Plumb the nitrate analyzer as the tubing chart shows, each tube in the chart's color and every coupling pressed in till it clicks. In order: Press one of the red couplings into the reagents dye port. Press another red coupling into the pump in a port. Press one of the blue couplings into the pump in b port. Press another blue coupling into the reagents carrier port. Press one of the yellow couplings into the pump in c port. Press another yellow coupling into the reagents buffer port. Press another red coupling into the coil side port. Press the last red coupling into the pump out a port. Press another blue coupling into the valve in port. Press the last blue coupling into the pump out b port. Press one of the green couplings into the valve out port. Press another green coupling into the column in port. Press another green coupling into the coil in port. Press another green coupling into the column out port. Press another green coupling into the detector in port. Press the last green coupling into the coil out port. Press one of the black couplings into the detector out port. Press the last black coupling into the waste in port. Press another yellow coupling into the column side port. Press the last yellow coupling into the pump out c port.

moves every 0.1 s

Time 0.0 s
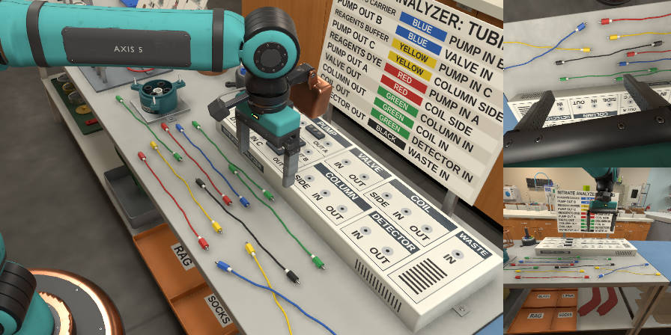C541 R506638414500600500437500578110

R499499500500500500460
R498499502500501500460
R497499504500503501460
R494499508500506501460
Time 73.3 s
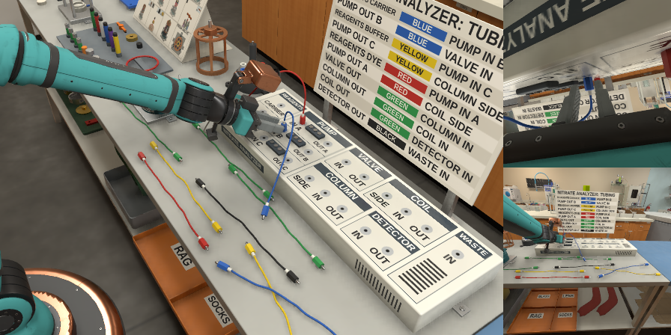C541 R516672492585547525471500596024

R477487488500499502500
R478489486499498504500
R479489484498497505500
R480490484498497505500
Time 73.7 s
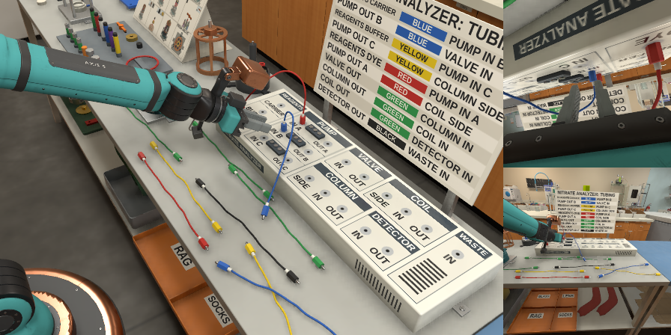C541 R508668487582551526469501595024

R482491486498497505500
R485492489498497506500
R487494491498497506500
R488494492498497507500
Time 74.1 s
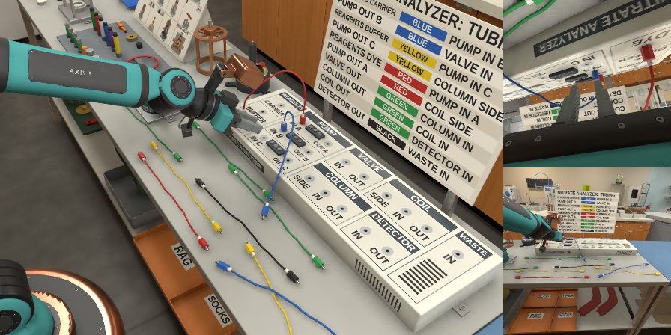C541 R503666483577557528466500594024

R487494491497496507500
R485494488496495509500
R480496484494493512500
R477497482493491514500
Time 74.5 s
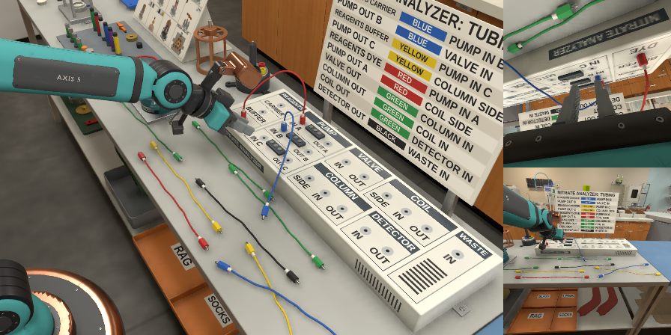C541 R497664478567568529459501591024

R477498482492489515500
R479499481492489515500
R481501480491489515500
R484501478491489514500
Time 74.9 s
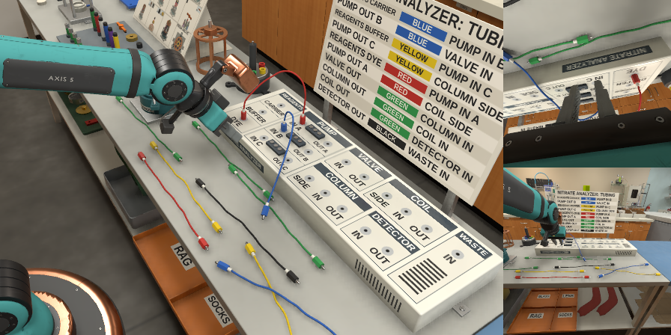C541 R490664471549582529447502585024

R486501478491489514500
R489502478490488513500
R492504479490488513500
R495506480490488512500
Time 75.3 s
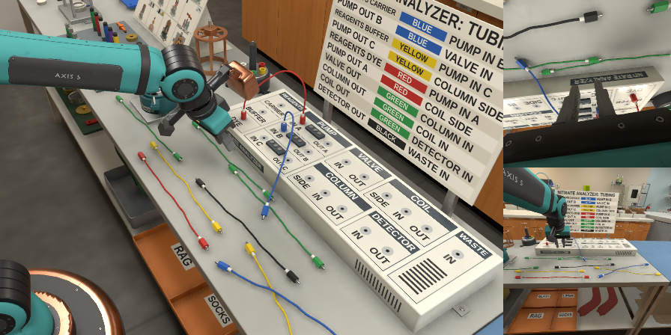C541 R486666463531592525434501575024

R499507482490488511500
R501508485491489510500
R502507488492491508500
R502506491494493506500
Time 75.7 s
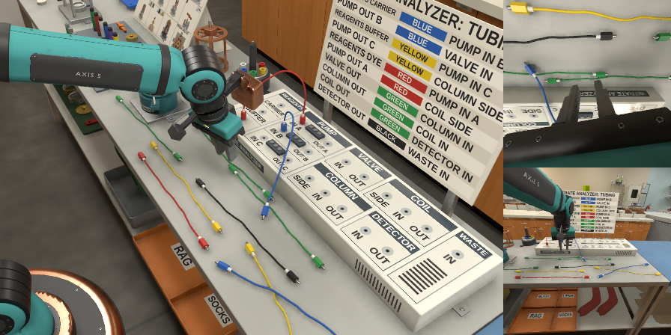C541 R487668458517597519425500566024

R501503494495495504500
R501502496497497502500
hold
hold
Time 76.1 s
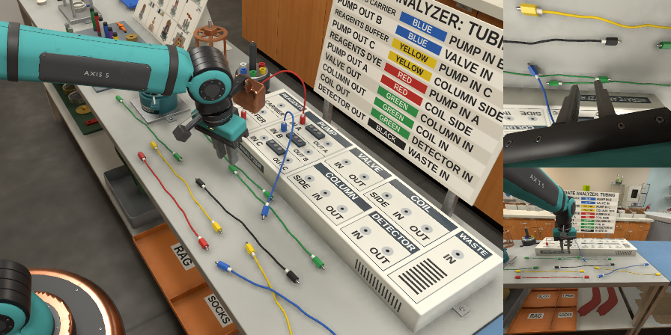C541 R488669457513598516422500563024

hold
R501499497500499500504
R504499494499498500500
R509499489499496501500
R512500486498493501497
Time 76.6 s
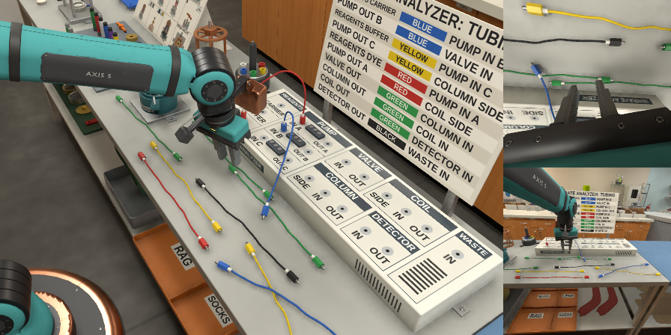C541 R489669455513598515421501561028

R516501481498491501500
R518501477497490501500
R521502475497489501500
R524504475497488502500
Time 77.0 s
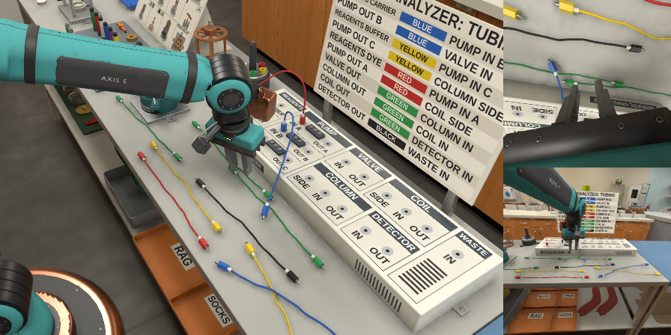C541 R496670447509599514414501551025

R524506475496488502500
R523509476496488502500
R520513479497489501500
R518518483497490501500
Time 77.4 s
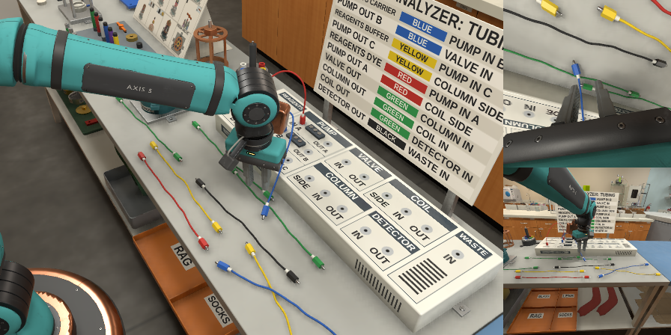C541 R505674439505599511407500537025

R513524490
R508528497
R503527501
R500523502
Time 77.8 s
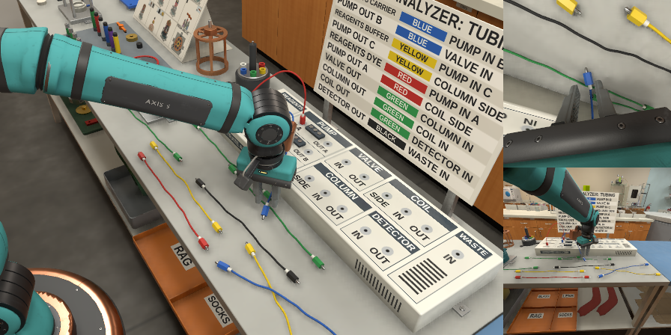C541 R509684436504599510405500532025

R499516501
R498511501
R498505500
hold
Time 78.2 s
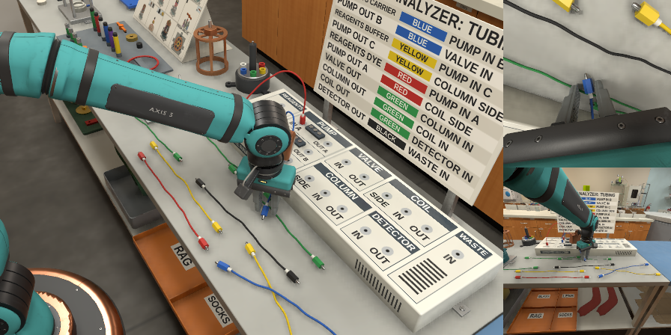C541 R509689437504599510405501532025

R499499500
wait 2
R497499500
R496499499
R496499499
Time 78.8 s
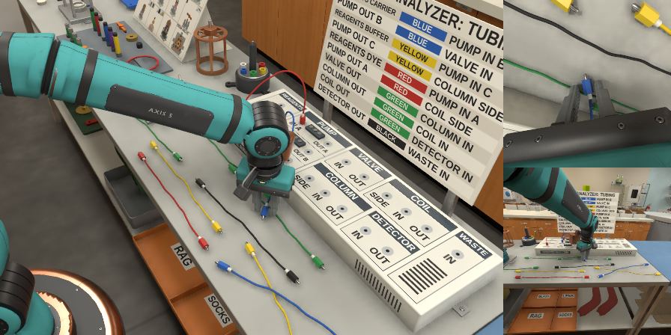C541 R508689437504599510405501532025

hold
hold
R499499500500500500475
hold
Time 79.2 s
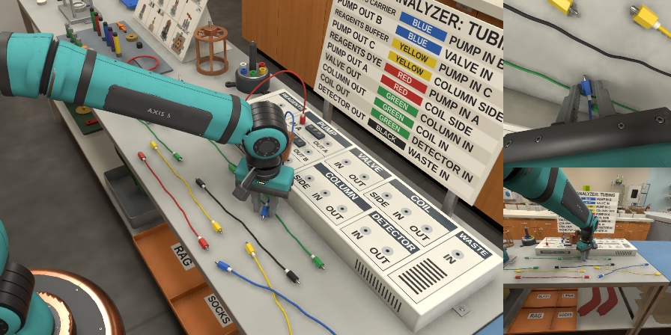C541 R508689436504599510405501532016

hold
hold
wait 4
R499494500
R498489500
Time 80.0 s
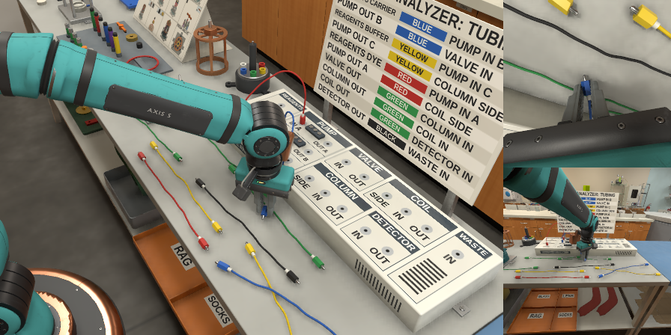C541 R508688436504599510405501532013

R497480500
R496474501
R496466504501502500500
R495461509501505499500
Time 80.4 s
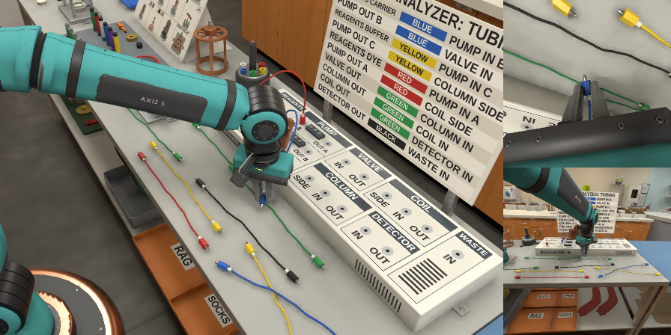C541 R507679437504599510406500533013

R493459519503510498500
R490461527504514498500
R488467533505517497500
R488471535505519497500
